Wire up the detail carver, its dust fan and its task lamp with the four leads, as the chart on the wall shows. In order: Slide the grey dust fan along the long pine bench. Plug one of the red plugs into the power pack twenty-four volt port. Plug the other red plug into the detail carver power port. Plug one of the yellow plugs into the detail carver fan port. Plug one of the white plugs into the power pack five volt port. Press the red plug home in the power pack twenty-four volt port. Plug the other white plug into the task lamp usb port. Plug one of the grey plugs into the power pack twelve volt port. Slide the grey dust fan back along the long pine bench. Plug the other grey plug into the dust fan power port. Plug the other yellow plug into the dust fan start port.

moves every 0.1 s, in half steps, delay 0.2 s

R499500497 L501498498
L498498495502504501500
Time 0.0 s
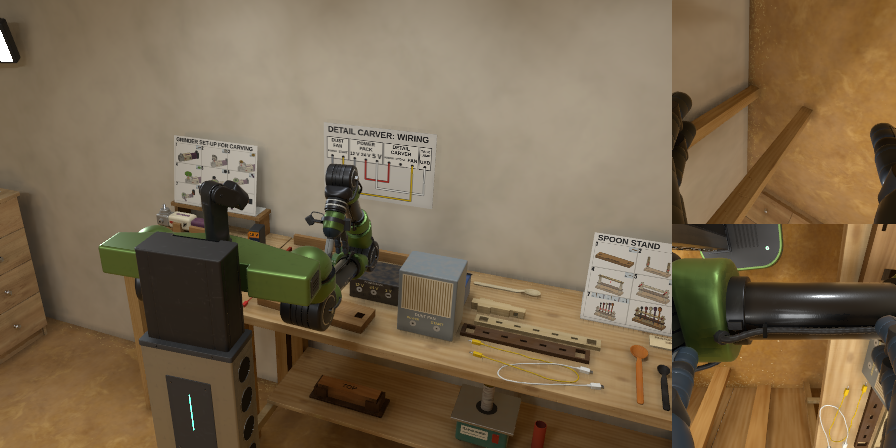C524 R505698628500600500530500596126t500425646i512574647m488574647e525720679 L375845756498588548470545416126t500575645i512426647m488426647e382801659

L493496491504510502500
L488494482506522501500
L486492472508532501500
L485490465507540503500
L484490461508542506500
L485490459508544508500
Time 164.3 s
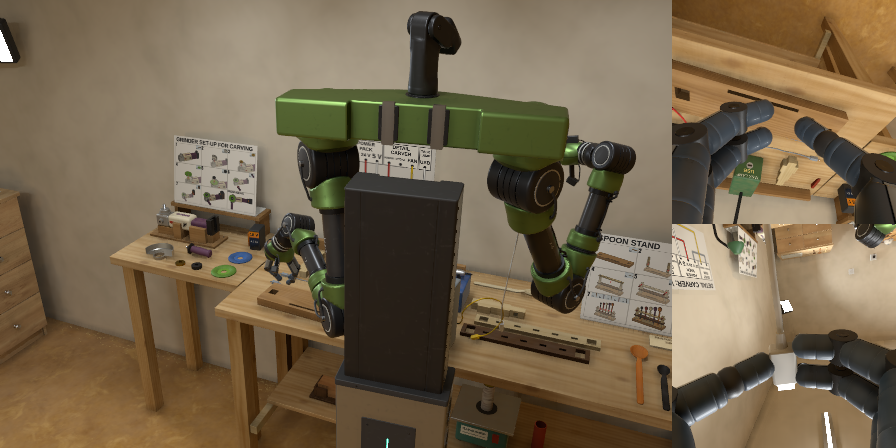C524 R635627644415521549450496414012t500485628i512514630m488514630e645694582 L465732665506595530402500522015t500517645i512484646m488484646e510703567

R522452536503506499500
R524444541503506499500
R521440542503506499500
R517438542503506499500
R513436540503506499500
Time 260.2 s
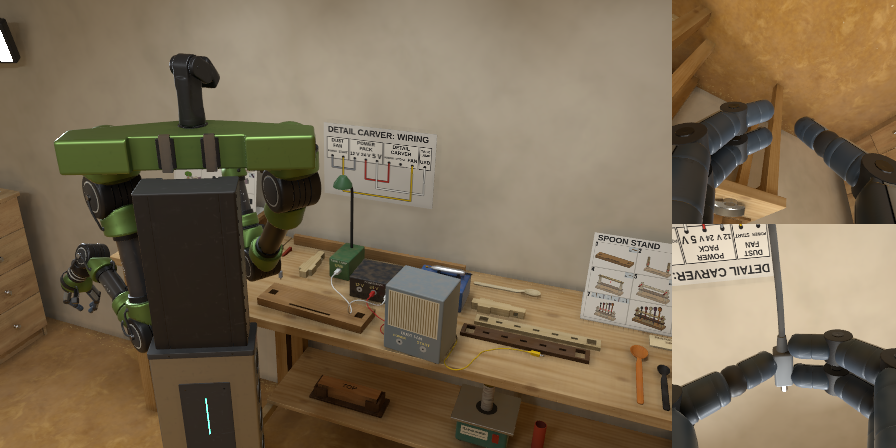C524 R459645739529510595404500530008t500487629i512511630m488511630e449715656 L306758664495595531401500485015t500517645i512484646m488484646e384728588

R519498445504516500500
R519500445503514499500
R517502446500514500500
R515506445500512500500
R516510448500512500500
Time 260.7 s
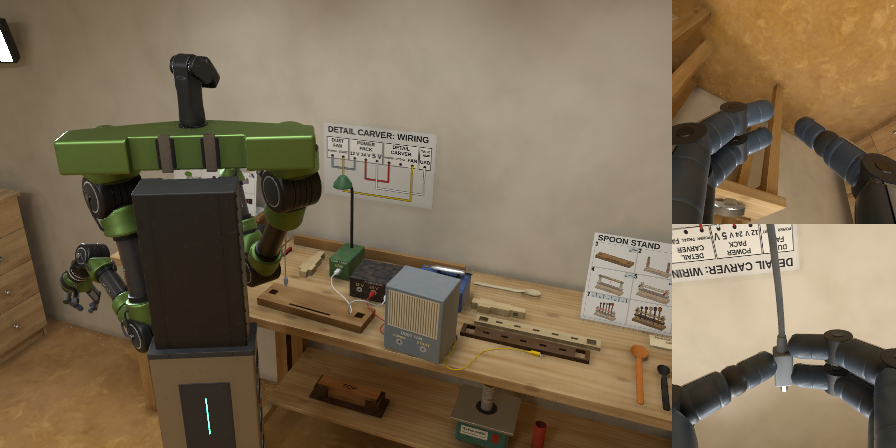C524 R462645728538508592408500539008t500487629i512511630m488511630e449717651 L306758664495595531401500485015t500517645i512484646m488484646e384728588

R515516456500512500500
R513520464500510500500
R510526476
R508526486
R506518492
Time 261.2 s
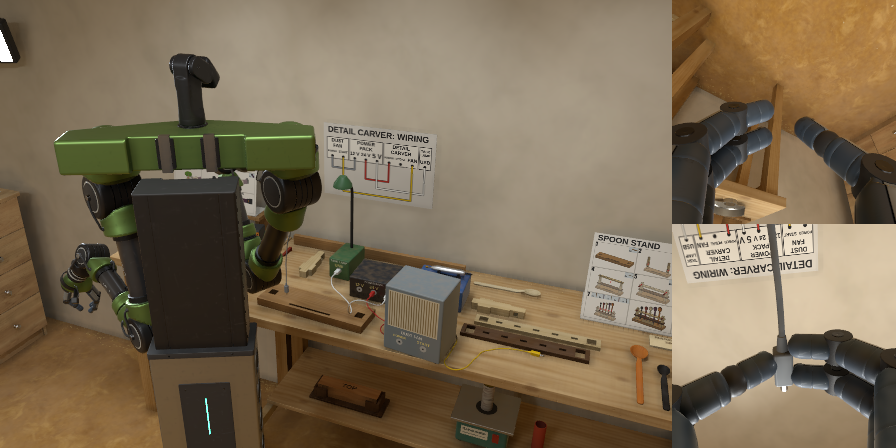C524 R464649720545508589411500545008t500487629i512511630m488511630e450720646 L306758664495595531401500485015t500517645i512484646m488484646e384728588

R504510495
hold
hold
hold
hold
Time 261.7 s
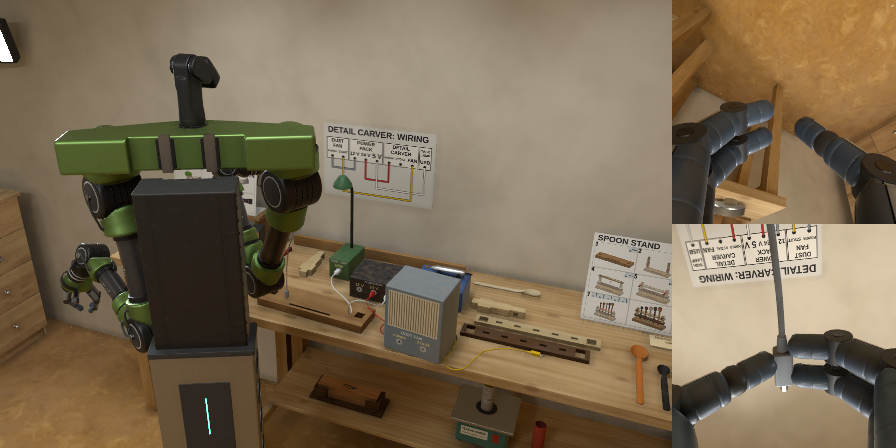C524 R465651719545508589411500546008t500487629i512511630m488511630e452721644 L306757664495595531401500485015t500517645i512484646m488484646e384728588

Rt500506496m500495498
R504500500
R513508506495500502500
R525518513489500506500
R542532523481500509500
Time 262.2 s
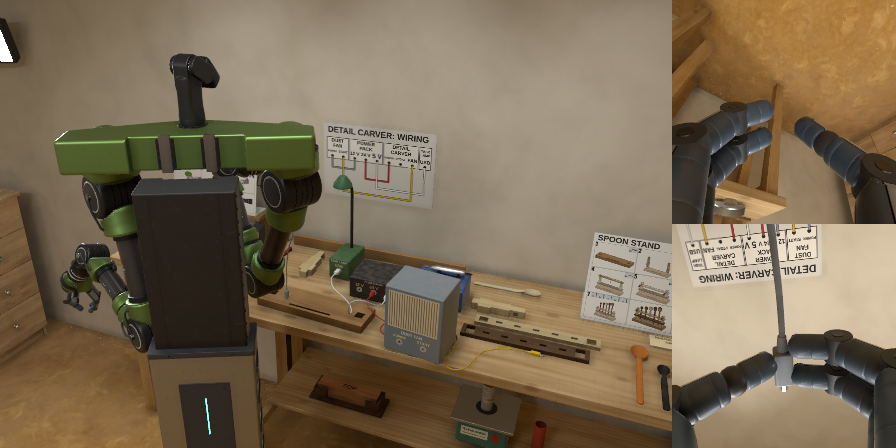C524 R465652720545508589411500545007t500487628i512511630m488511630e452721644 L306758664495595531401500485015t500517645i512484646m488484646e384728588

R560544528477500514500
R568554529477502514500
R571558527477502512500t500507497
R572562520478504510500t500508496i500492495m500494497
R572562514480504511500t500509495i500491494m500493496
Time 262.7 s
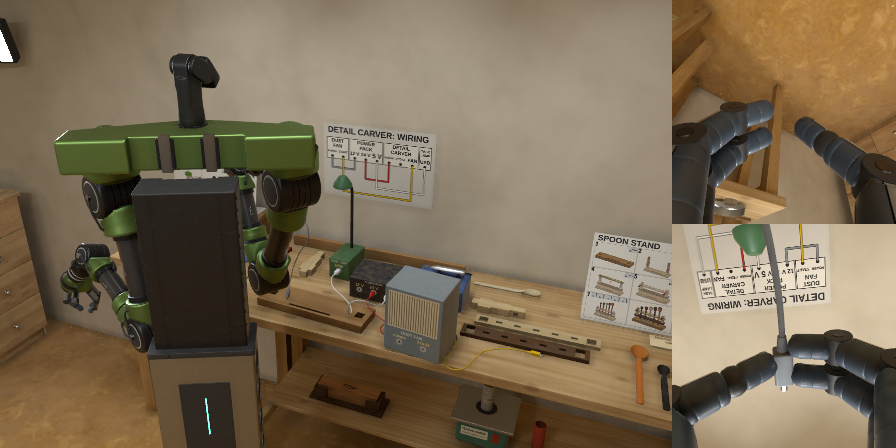C524 R476661725545524586411500546007t500487628i512511630m488512630e457721648 L306758664495595531401500485015t500517645i512484646m488484646e384728588

R573564508480504511500m500492496
R573566503480504511500
R571566496480502511500
R569566491480502511500t500508496m500494497
R569566486479500513500t500507497i500492495
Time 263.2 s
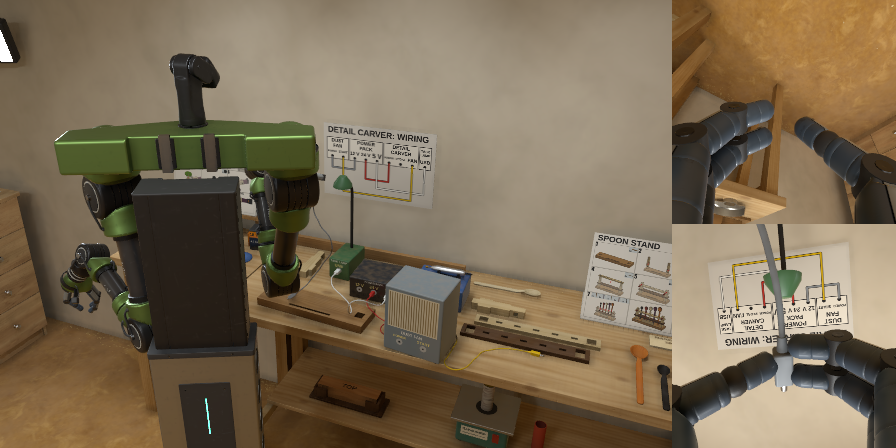C524 R490674728544539581412500548007t500487628i512511630m488511630e466724646 L306757664495595531401500485015t500517645i512484646m488484646e384728588

R568568484477500512500t500506498i500493496m500495498
R568568484477500512500
R566568483478500510500t500506497
R567570481480502511500t500507496m500495497
R566572478480502511500
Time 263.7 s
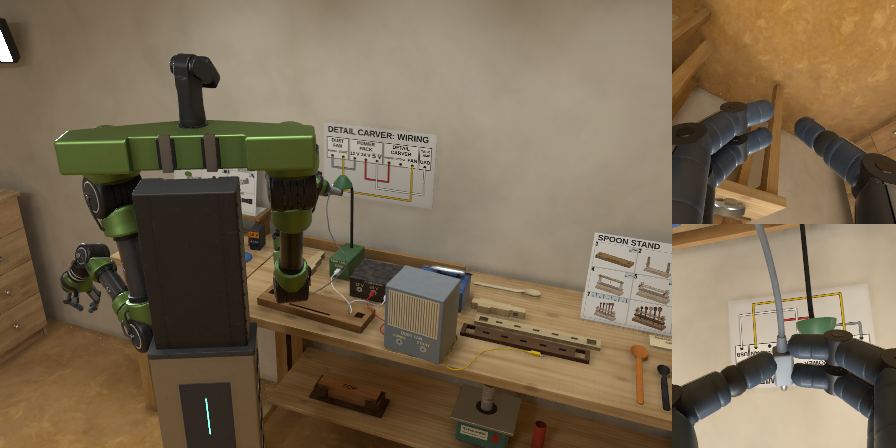C524 R504688725540554574412500548008t500487629i512511630m488511631e474726640 L306757664495595531401500485015t500517645i512484646m488484646e384728588

R562572479479500513500t500506497
R556572481477500512500
R554574480477498514500
R554576480475498513500
R554580476475498513500
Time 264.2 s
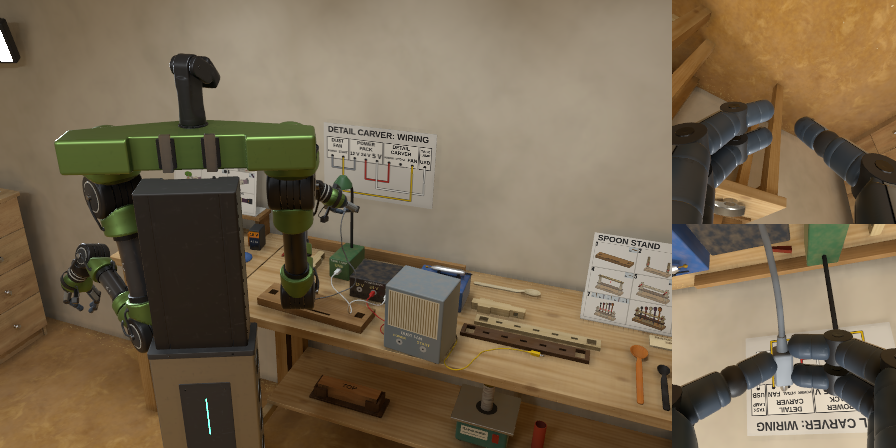C524 R516703721535568565412499548007t500487629i512511630m488511630e479728634 L307757664495595531401500485015t500517645i512484646m488484646e384728588

R551582472472498514500
R547584468472498514500
R540584467472498514500
R533586469472498514500
R525586474472496514500
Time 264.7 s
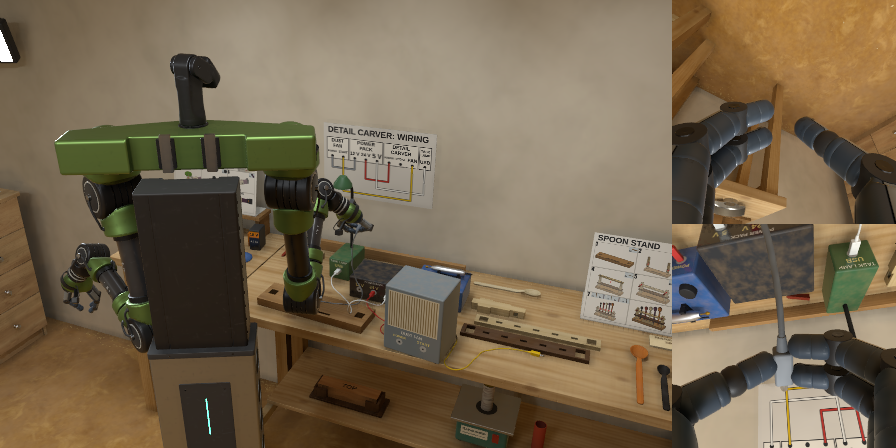C524 R526720716527582551412500547007t500487629i512511630m488511630e482729630 L307757664495595531401500485015t500517645i512484646m488484646e384728588

R514588482472496514500
R504590491473494512500
R493592497473492512500
R487594499473492512500
R482594501473492512500
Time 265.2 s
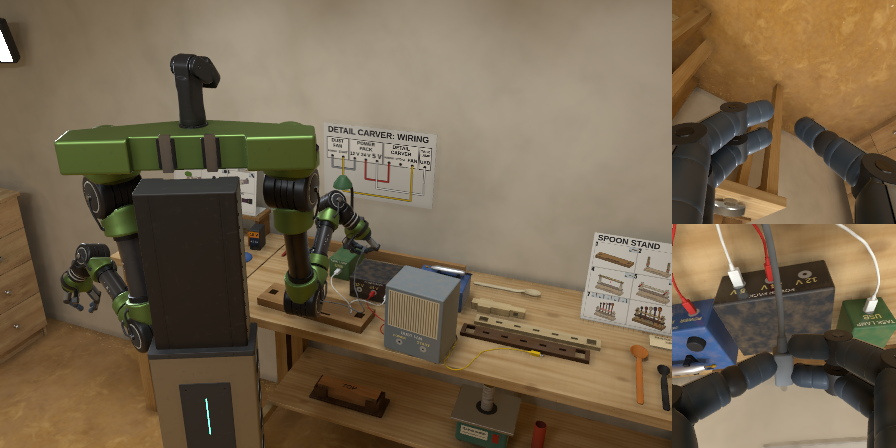C524 R529739713517592535410500544007t500487629i512511630m488511630e483729628 L307757664495595531401500485015t500517645i512484646m488484646e384728588

R481594503473492512500
R479594504473492512500m500494497
R479592504476492511500m500495497
R476592511478492510500t500507496m500494496
R477592518479492508500t500506497m500495497
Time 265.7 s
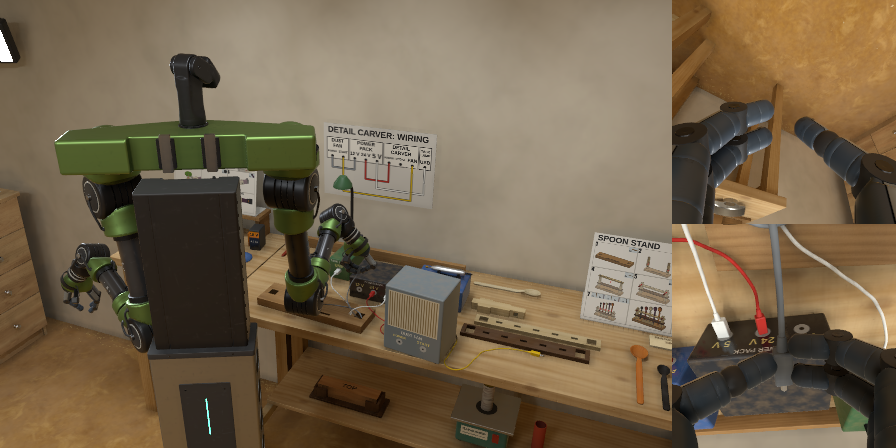C524 R525758713507598518408500539007t500487629i512511630m488511630e483729630 L307757664495595531401500485015t500517645i512484646m488484646e384728588

R481592524482492505500t500507496m500494496
R487592525487494505500t500508496i500492495
R494578519492496503500t500509495i500491495m500492496
R497560512i500491494
R499536506
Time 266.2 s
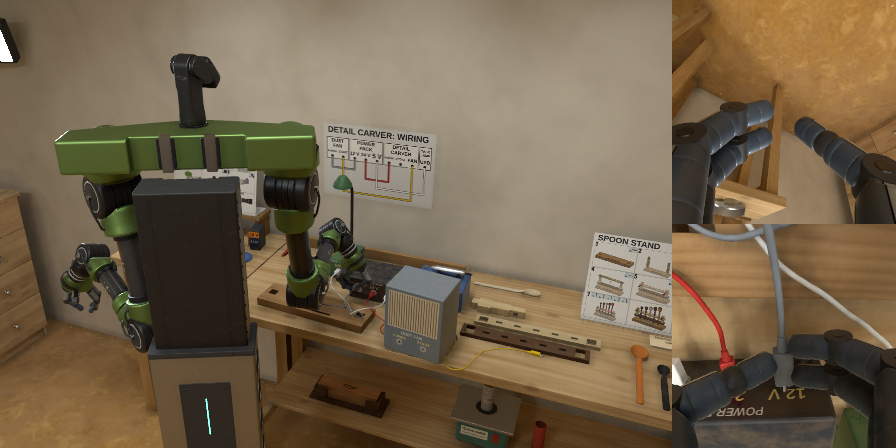C524 R521777718502600506406500534007t500487628i512511630m488511630e484727636 L307757664495595531401500485015t500517645i512484646m488484646e384728588

Rt500507496i500492495m500494497
Rt500506497i500493496m500495497
hold
hold
R504498502
R507498505
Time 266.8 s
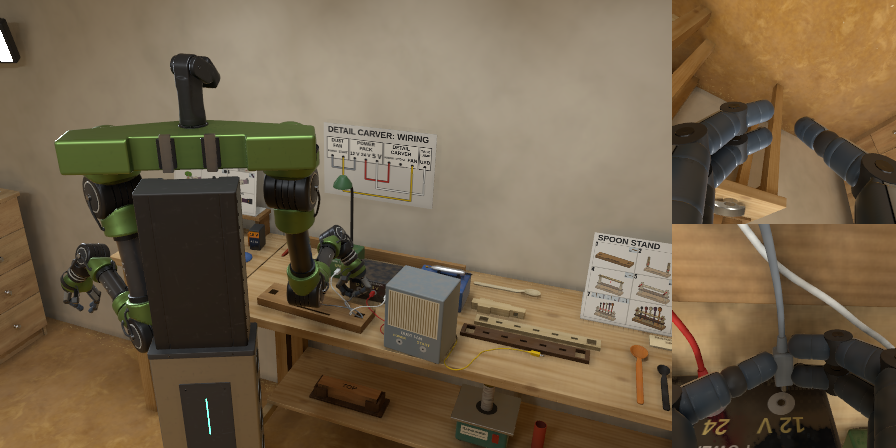C524 R521782719502600505406500534007t500487628i512511630m488511630e484727637 L307757664495595531401500485015t500517645i512484646m488484646e384728588

R509498508
R509500508503500499500
R509500508
R507500509
hold
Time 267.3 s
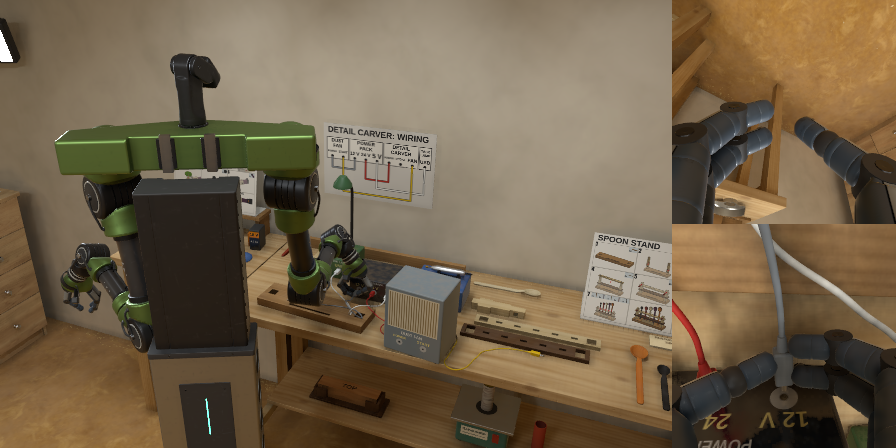C524 R523782720502600506406500534007t500487628i512511630m488511630e485727639 L307757664495595531401500485015t500517645i512484646m488484646e384728588

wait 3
R501500498
R500500500
R501500503
R502498505
R504498506
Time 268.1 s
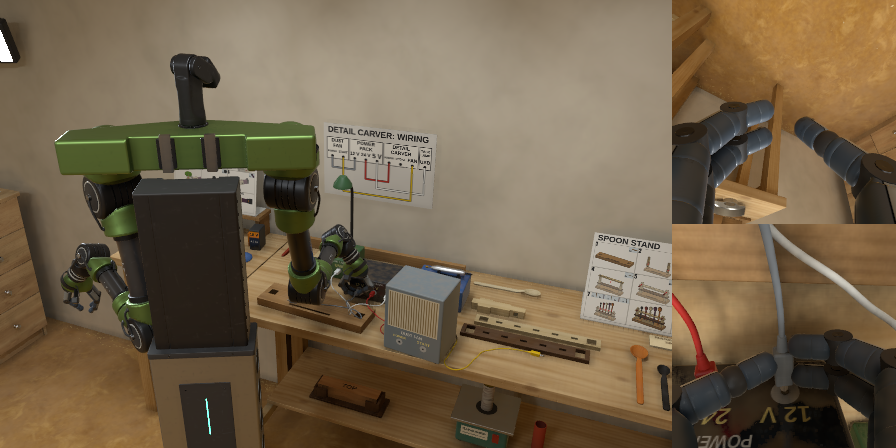C524 R524782722502600506406500534007t500487628i512511630m488511630e485726640 L307757664495595531401500485015t500517645i512484646m488484646e384728588

R506498507
hold
R503500503m500493497
Rt500508496i500492495m500492496
Rt500509495i500491494m500491495
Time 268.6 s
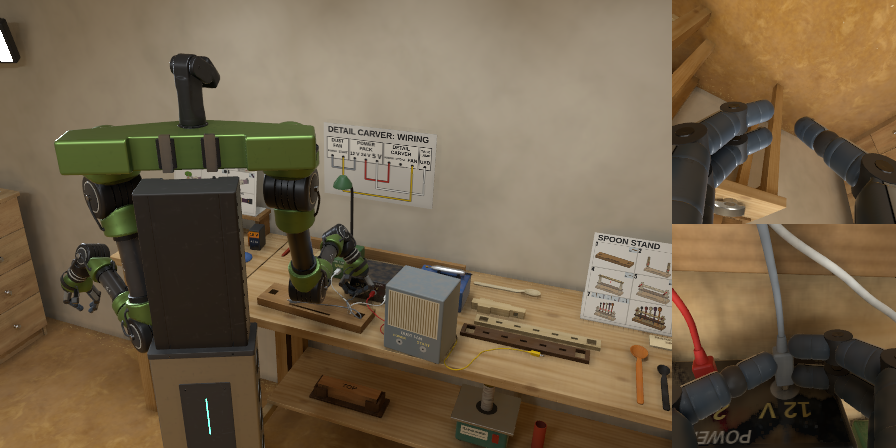C524 R524782723502600506406500534007t500487628i512511630m488512630e485726641 L306757664495595531401500485015t500517645i512484646m488484646e384728588

hold
hold
R504498506i500491495
R505498509
R505498513
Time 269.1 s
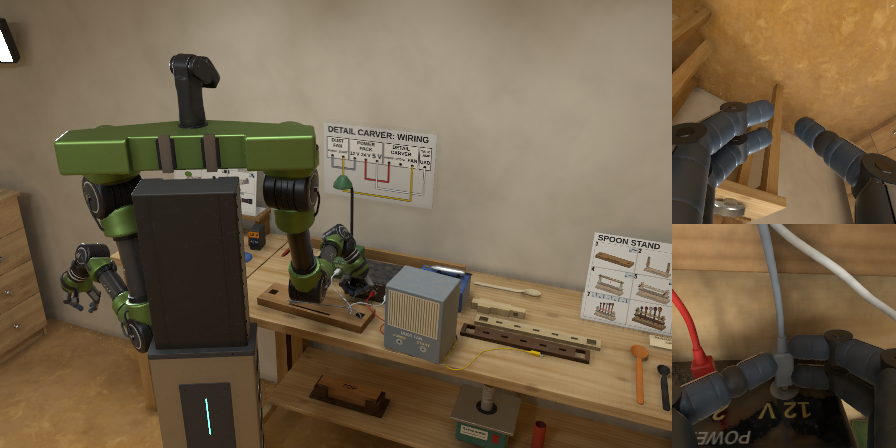C524 R524782723502600506406500534007t500487628i512511630m488511630e485726641 L306757664495595531401500485015t500517645i512484646m488484646e384728588

R507498514
R506498516
R508498517
R507498514
R504498511
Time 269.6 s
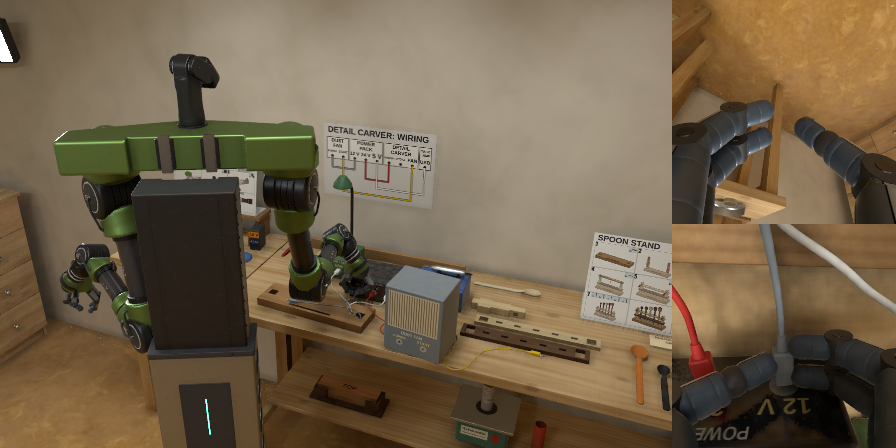C524 R525782724502600506406500534007t500487628i512511630m488511630e486725643 L306757663495595531401500485015t500517645i512484646m488484646e384728588

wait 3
R506498511
hold
R505498513
hold
hold
R503498508
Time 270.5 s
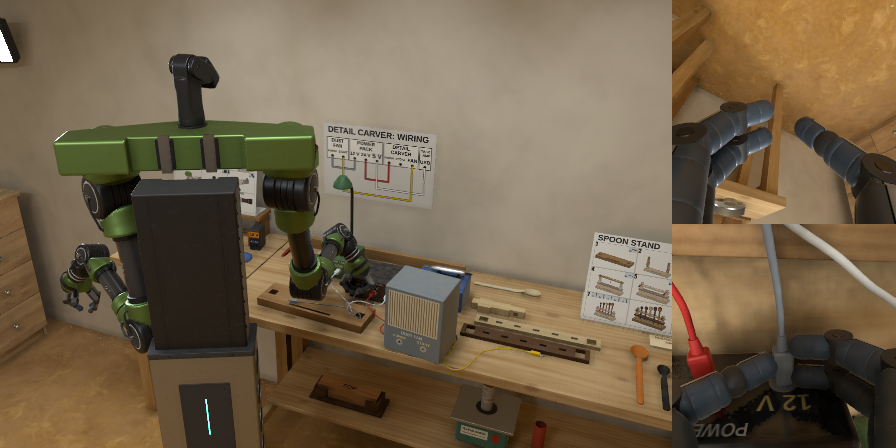C524 R525782725502600506406500534007t500487628i512511630m488511630e486725644 L306757663495595531401500485015t500517645i512484646m488484646e384728588

R501498503
R500498500t500510494i500492496m500492496
R499498497
R499498497
R499498497
hold
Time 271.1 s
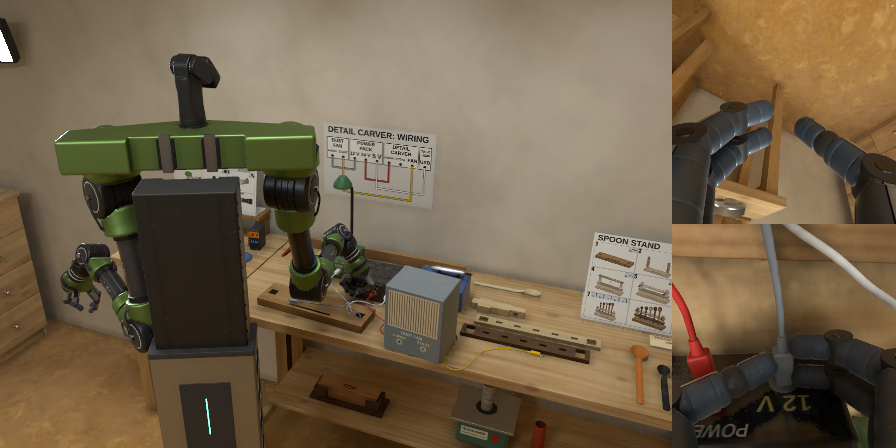C524 R525782724502600507406500534007t500487628i512511630m488511630e486725643 L307757664495595531401500485015t500517645i512484646m488484646e384728588

hold
R500498500t500507496i500494497m500494497
R499498502t500502499i500498499m500498499
Rt500499500i500501500m500501500
Rt500498500i500502500m500502500
Rt500497500i500503500m500503500
Rt500496500i500504500m500504500
Rt500494500i500506500m500506500
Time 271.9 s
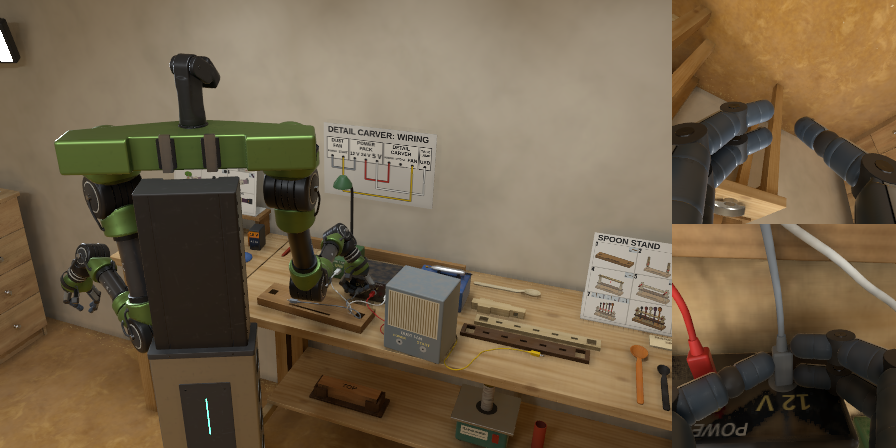C524 R525782725502600507406500534012t500484628i512514630m488514630e486725643 L307757664495595531401500485015t500517645i512484646m488484646e384728588

Rt500496501
Rt500498501m500504500
hold
R500500496m500501500
R500500491
R498500488
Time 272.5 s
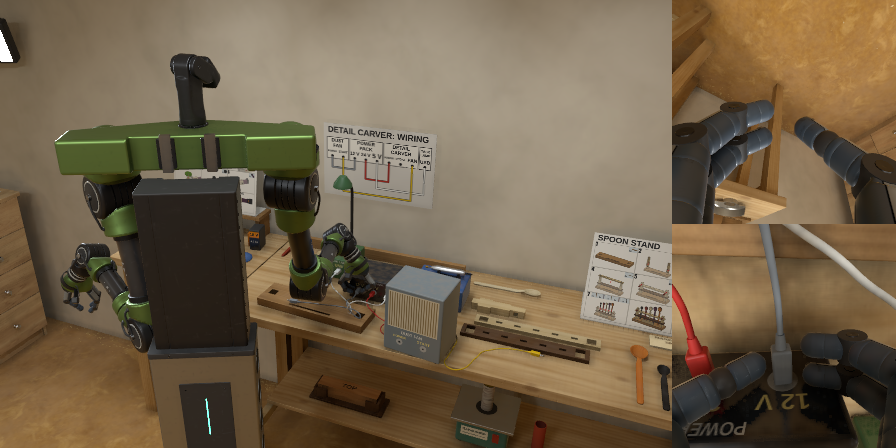C524 R525782725502600507406500534023t500479629i512519630m488520630e486725643 L307757664495595531401500485015t500517645i512484646m488484646e384728588

Rm500499500
R499498493
hold
hold
hold
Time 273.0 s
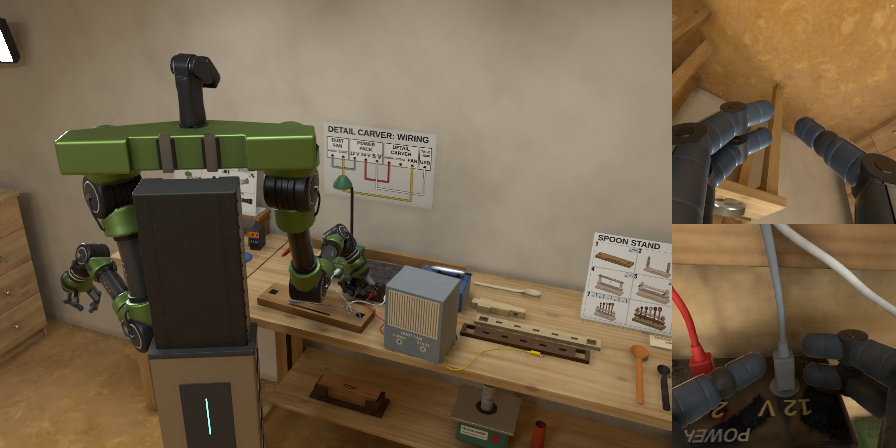C524 R524782723502600507406500534023t500479629i512519630m488519630e485726642 L307757664495595531401500485015t500517645i512484646m488484646e384728588

Rt500504500i500496500m500496500
Rt500505500i500495500m500495500
Rt500505500i500495500m500495500
Rt500505500i500495500m500495500
Rt500505500i500495500m500495500
Rt500505500i500495500m500495500
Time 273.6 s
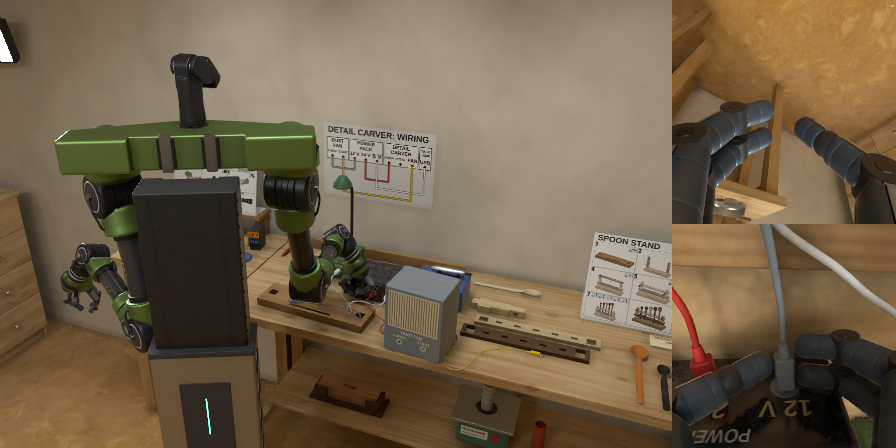C524 R524782723502600506406500534012t500485629i512514630m488514631e485726642 L307757664495595531401500485015t500517645i512484646m488484646e384728588

Rt500499500i500495500m500501500
Ri500498500m500501499
Rt500506497i500497498m500495498
Rt500511494i500494496m500491496
Rt500514492i500492495m500489495
Rt500512492
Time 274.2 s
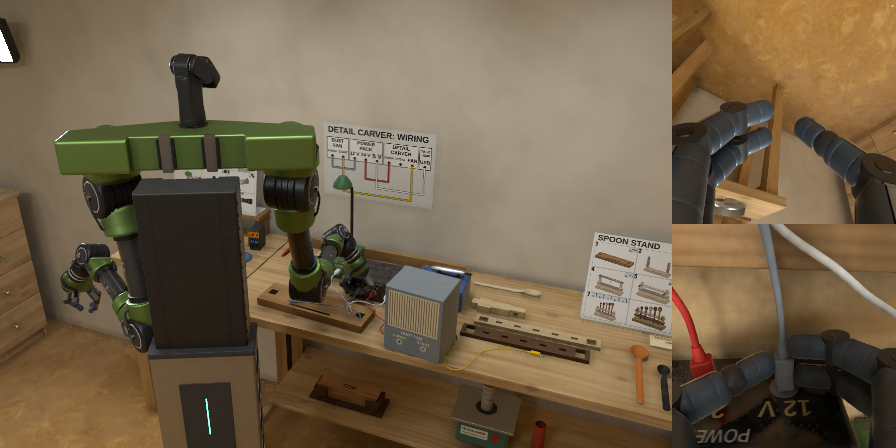C524 R524782723502600506406500534006t500488629i512510630m488512631e485726642 L307757664495595531401500485015t500517645i512484646m488484646e384728588

hold
R501498503
R502496505
R503498508
R502498510
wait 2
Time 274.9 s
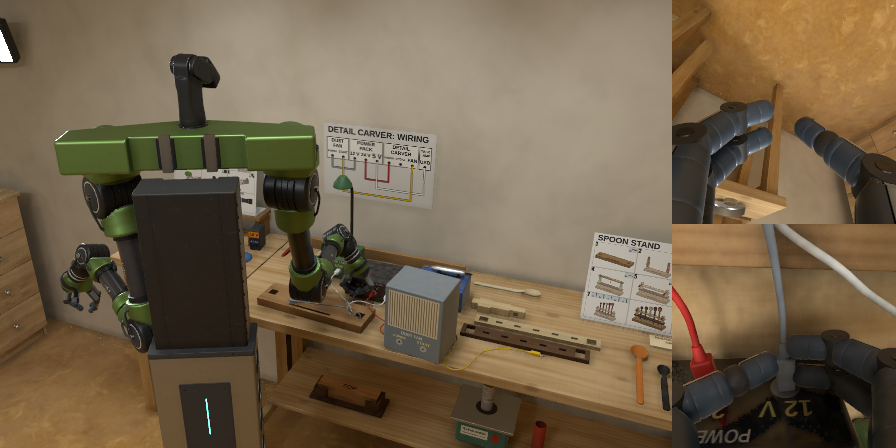C524 R524783723502600506406500534006t500488629i512510630m488512631e486726642 L307757663495595531401500485015t500517645i512484646m488484646e384728588

hold
R501498503
R501498498
hold
hold
hold
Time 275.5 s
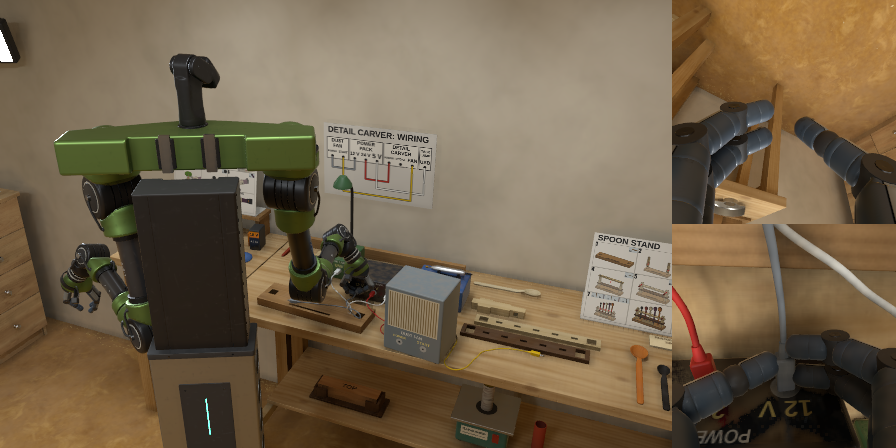C524 R524783723502600507406500534006t500488629i512510630m488512631e485726642 L307757664495595531401500485015t500517645i512484646m488484646e384728588

hold
R500498500t500509494i500494496m500492496
Rt500502498i500500499m500498498
Rt500494500i500507500m500505499
Rt500492501i500509501m500507500
Rt500492501i500509501m500507500
Ri500505501m500504501
Rt500499500i500502500
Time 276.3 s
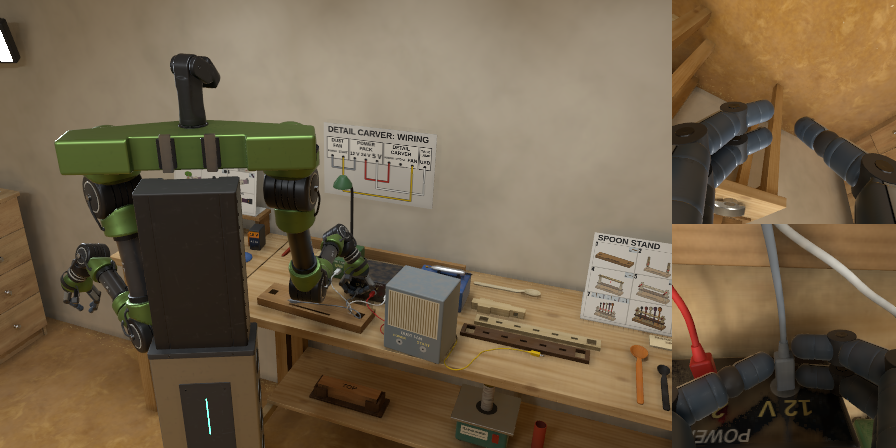C524 R524783724502600507406500534018t500482629i512516630m488517630e485726642 L307757664495595531401500485015t500517645i512484646m488484646e384728588

hold
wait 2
R498482495
R497464492t500498500i500501500m500501500
R494444489504496500500
R492430483510492498500t500496500i500504500m500504500
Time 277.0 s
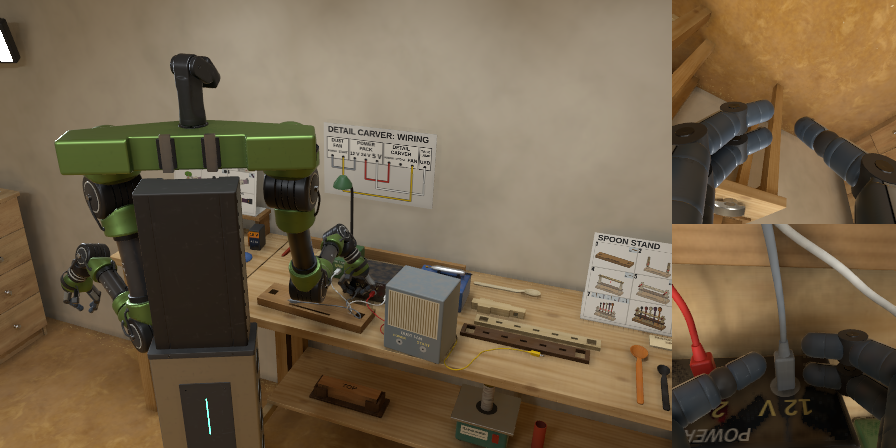C524 R524781723502600506406500534023t500479629i512520631m488520631e485726641 L307757664495595531401500485015t500517645i512484646m488484646e384728588

R485426474517488496500
R477426464521484496500t500497500i500504500m500504500
R467430451524482495500t500497500i500504500m500504500
R456436440527482494500t500496500i500504500m500504500
R447440431527482494500t500495500i500504500m500504500
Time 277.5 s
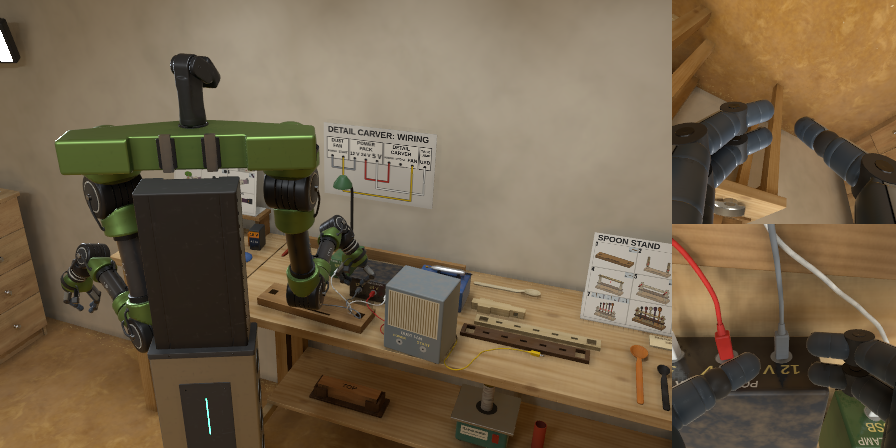C524 R522768719503599516404499527032t500475630i512524631m488524631e482729630 L307757664495595531401500485015t500517645i512484646m488484646e384728588

R440446426527482494500i500503500
R445458430523484497500t500497500i500503500m500503500
R452470440519486497500
R469484460i500502500
hold
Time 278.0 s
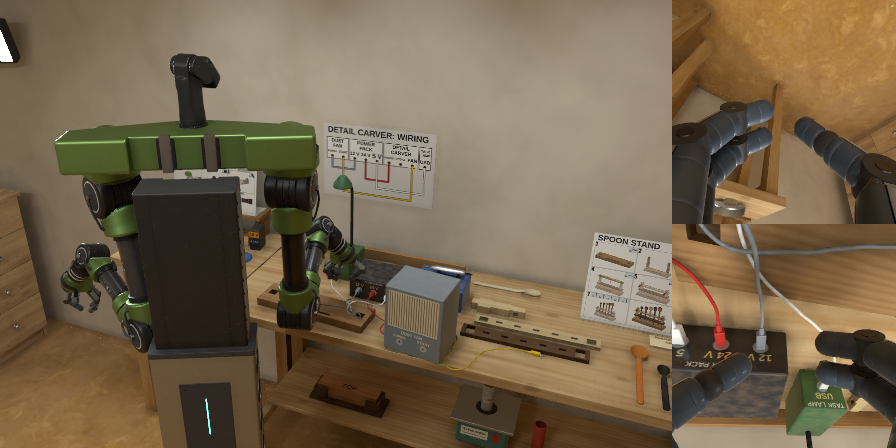C524 R511757706504594533401499515043t500469630i512529631m488529631e477731608 L306757664495595531401500485015t500517645i512484646m488484646e384728588

hold
hold
hold
hold
R499498497
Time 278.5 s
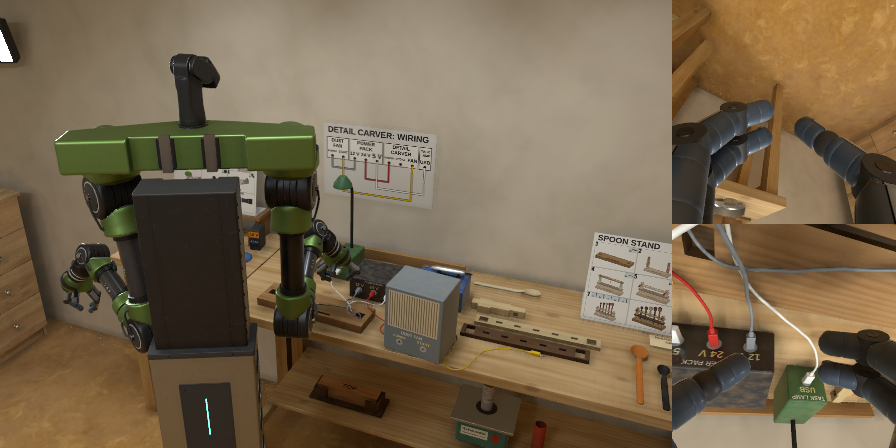C524 R508756703504593537401499513045t500469630i512531631m488530631e477731603 L307757664495595531401500485015t500517645i512484646m488484646e384728588

hold
R498498499
R497500501 B499499499
R494500504 B499498499
R491500505 B498497499
R489498506 B497496498
R485498509500498500500 B496495497
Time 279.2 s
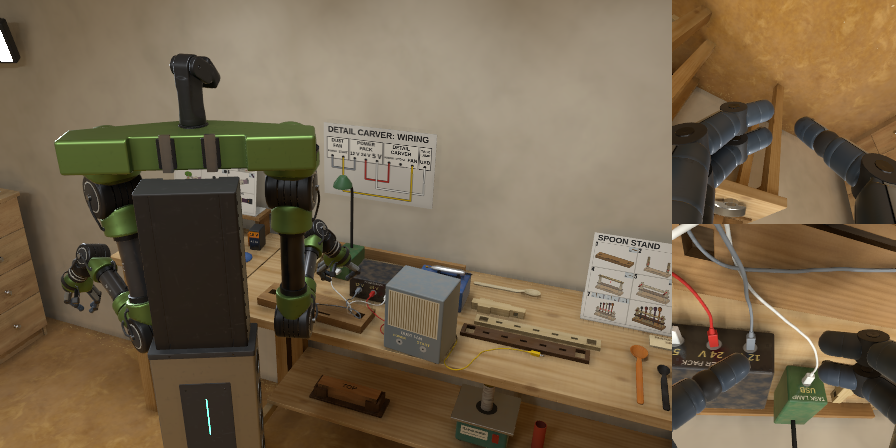C524 R508756703504593536401499513045t500469630i512531631m488530631e478731604 L307758664495595531401500486015t500517645i512484646m488484646e385728588

R481498509 B496495497
R477498512 B496494497
R474498515500498500500 B495493497
R473500517 B494492496
R471500518 B494492496
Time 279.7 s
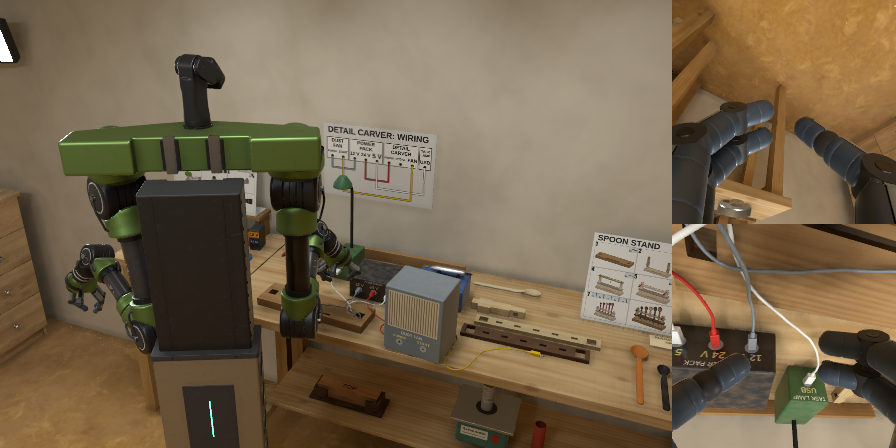C524 R509756703504593536401500513045t500469630i512531631m488530631e482731603 L311758663496595531401500487015t500517645i512484646m488484646e388728586

R468500519502498501500 B494491495
R464498522502496501500 B493490495
R462498523 B492490495
R459498524500496500500 B492490495
R457498525 B492489494
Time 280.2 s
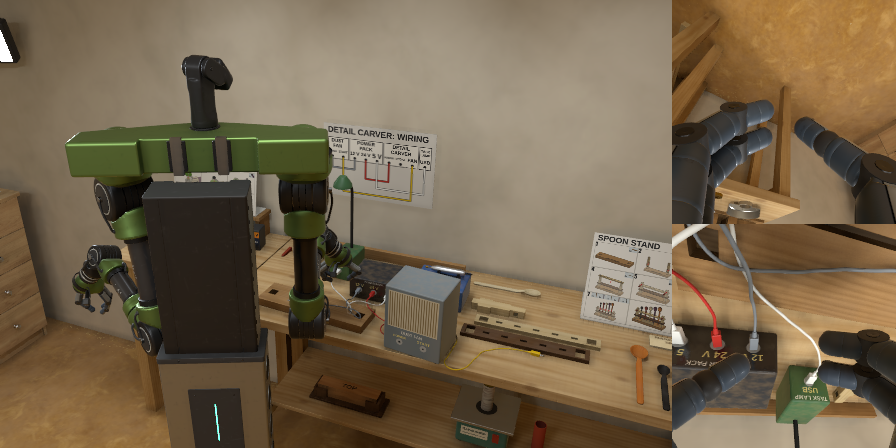C524 R509756703504593537401499513045t500469630i512531631m488530631e488731602 L318757661496595531401500488015t500517645i512484646m488484646e393728584

R454498526500496500500 B491488494
R453500528 B491488493
R453500528500496500500 B491487493
R452498531500496500500 B490487493
R450500531 B490487494
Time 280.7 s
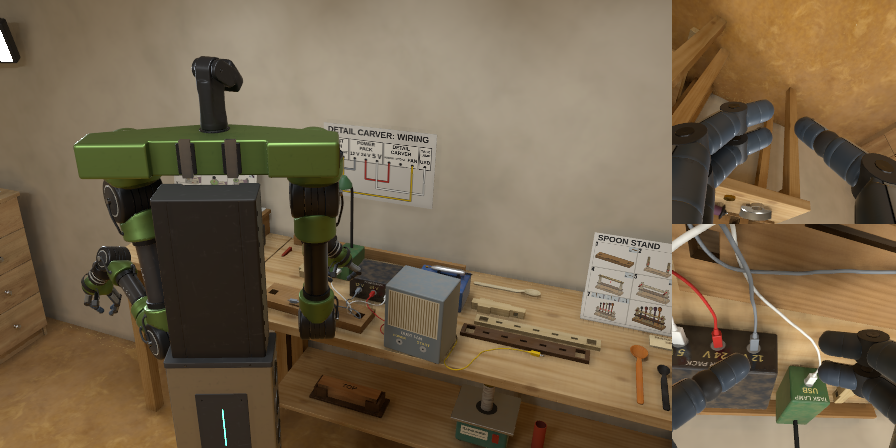C524 R509756702505593537401500513045t500469630i512531631m488530631e494731602 L326757660497595531400500491015t500517645i512484646m488484646e399728580

R449498532502496501500 B490486493
R445498531 B490486493
R446498533501496503500 B489486493
R446498533499496502500 B489486493
R444498533499494502500 B490486492
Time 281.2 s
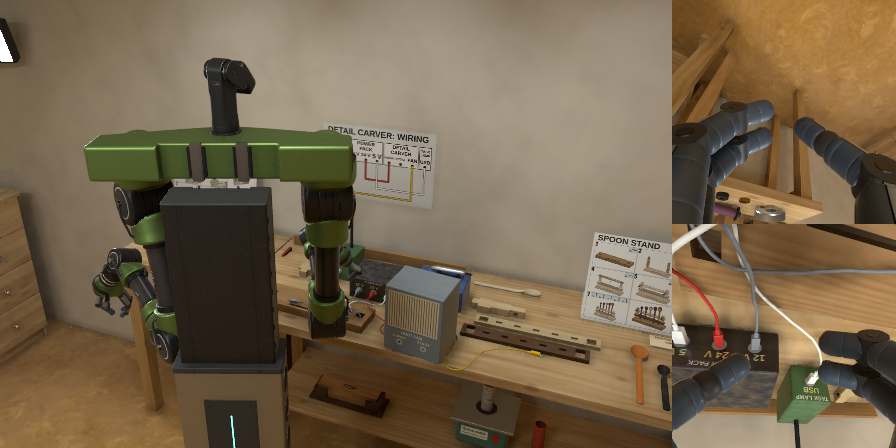C524 R509756702505593537401500513045t500469630i512531631m488530631e501730602 L335757657498595531400500493015t500517645i512484646m488484646e406728576

R444498533 B490486492
R444500533500496500500 B489486493
R446500533500496500500 B489486493
R446498533 B490486493
R447498532500496500500 B490486493
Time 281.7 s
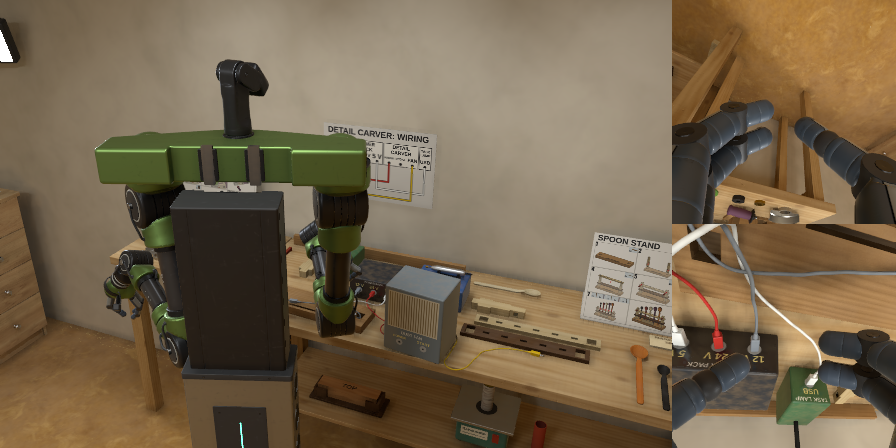C524 R509756702504593536401500513045t500469630i512531631m488530631e506729603 L345758654499595531400500496015t500517645i512484646m488484646e414728571

R446498533500496500500 B490486493
R449498532502496501500 B490487493
R450498531502496501500 B490487493
R451498529502496501500 B491487493
R451498527500496500500 B491488494
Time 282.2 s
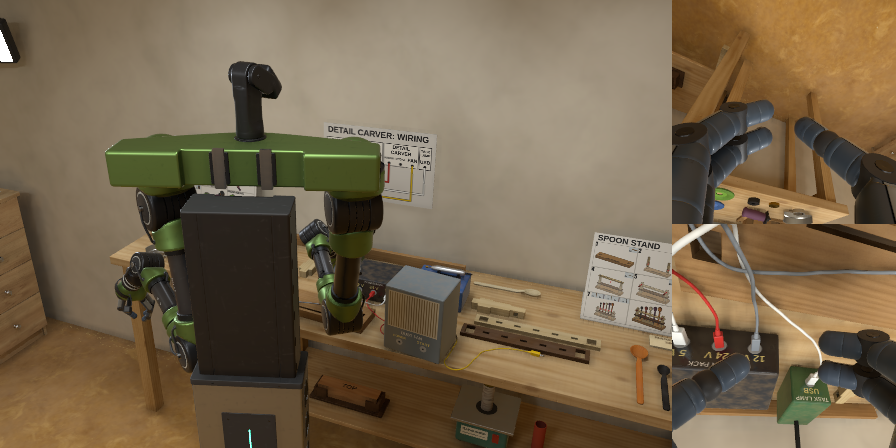C524 R510756702505593537401500513045t500469630i512531631m488530631e510727603 L354757651499595531400500499015t500517645i512484646m488484646e421728566

R453498528499496502500 B491489494
R456500527499496502500 B492489494
R457498525 B492489494
R461498525500496500500 B492490495
R464498523 B493491495
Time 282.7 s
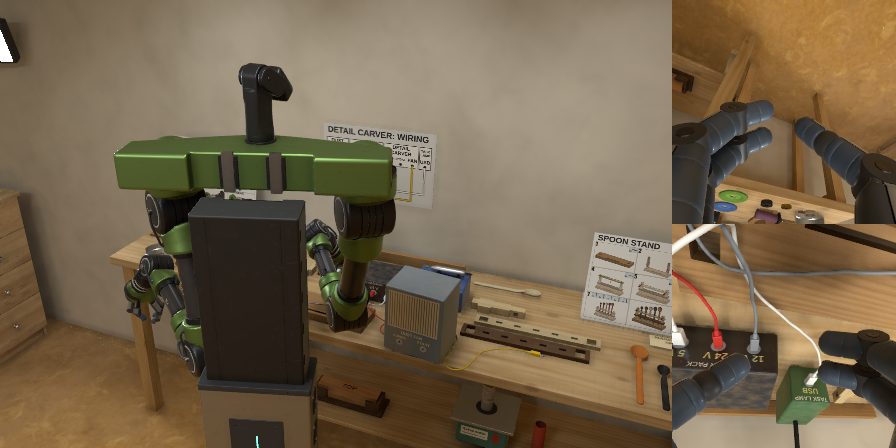C524 R509756702504593536401499513045t500469630i512531631m488530631e513724604 L362758649500595531400500501015t500517645i512484646m488484646e427728562

R465498520 B494491496
R467498521502498501500 B494491496
R471500518 B494492496
R474498515500498500500 B495494496
R477498512500498500500 B496494497
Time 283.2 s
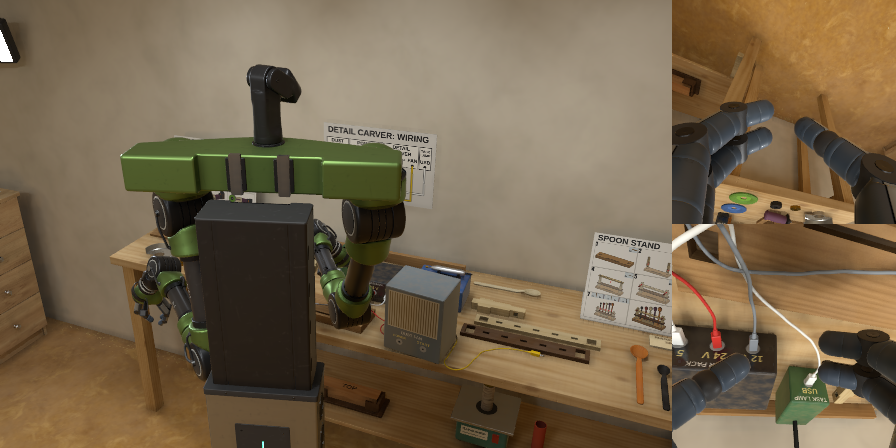C524 R509756702504593537401499513045t500469630i512531631m488530631e515722604 L368758646501595531400500503015t500517645i512484646m488484646e431728559

R478498510 B496495497
R483498510 B497496498
R486498507500498500500 B498497498
R489498506 B498497499
R492500503
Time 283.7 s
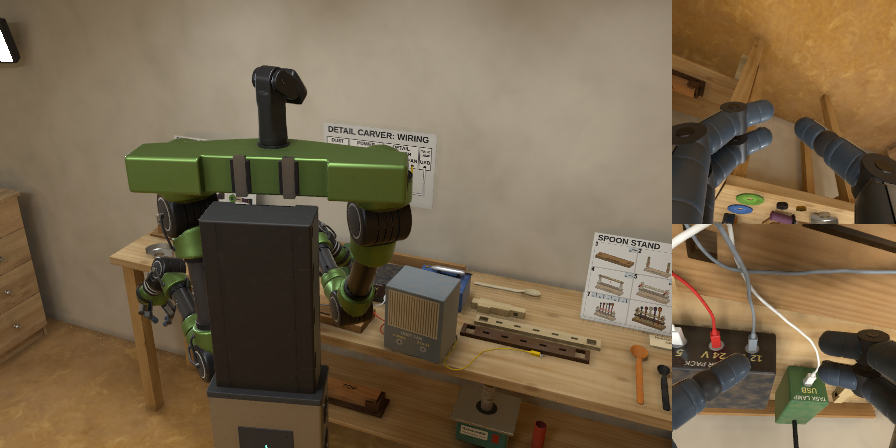C524 R508756703504593537401500513045t500469630i512531631m488530631e516721604 L371757645501595531400500503015t500517645i512484646m488484646e433728557

R495498502 B499499500
hold
hold
hold
hold
